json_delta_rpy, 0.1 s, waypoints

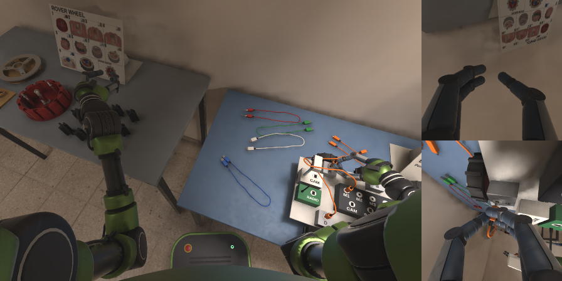R 391 -491 941, 54 53 -66, -83 45 -33, 0, tips 0 -11 145, 12 -2 142, -12 12 146. L 647 342 1155, 96 -3 -27, 14 90 40, 21, tips 0 20 145, 12 -18 146, -12 -19 147. Base. Head -1 60. Camera 99 -2 1647, 50 -1 -87, -3 -100 0

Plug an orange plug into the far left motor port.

{"right": {"position": {"x": 0.0, "y": -0.7, "z": -5.4}, "rotation": {"roll": 0.0, "pitch": -0.1, "yaw": 0.0}, "thumb": {"thumb_x": 0.0, "thumb_y": 8.9, "thumb_z": -3.5}, "index": {"index_x": 0.0, "index_y": -0.6, "index_z": 0.0}, "middle": {"middle_x": 0.0, "middle_y": -15.1, "middle_z": -7.0}}, "left": {"position": {"x": 0.1, "y": -0.6, "z": 0.2}, "rotation": {"roll": 0.0, "pitch": -0.2, "yaw": -0.4}, "thumb": {"thumb_x": 0.0, "thumb_y": -0.8, "thumb_z": 0.2}, "index": {"index_x": 0.0, "index_y": 0.6, "index_z": -0.1}, "middle": {"middle_x": 0.0, "middle_y": 0.3, "middle_z": -0.1}}, "base": {"forward": -0.1, "left": -0.1, "turn_left": 0.0}, "head": {"pan": -0.2, "tilt": 0.0}}
